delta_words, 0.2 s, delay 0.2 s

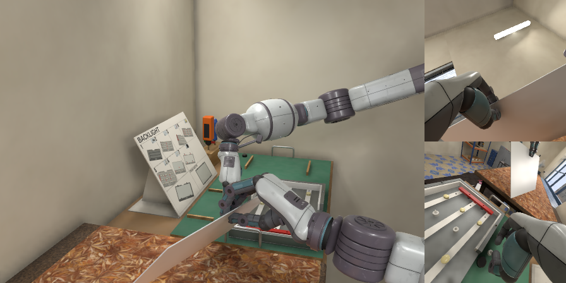R 62 552 1168, 2 99 12, -18 12 -98, 6, tips 24 39 133, 26 77 135, 8 54 93. L 38 347 698, -73 50 46, 42 87 -27, 0, tips 21 -46 152, 30 -62 153, 7 -64 154. Base. Camera 599, 0 28 96, 100 1 0

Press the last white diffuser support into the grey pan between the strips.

R down 9 tipaway 0 close 1t500500500i500499500m500500500 L near 1 tipaway 0t503474490i498521488m500508496 B500500500
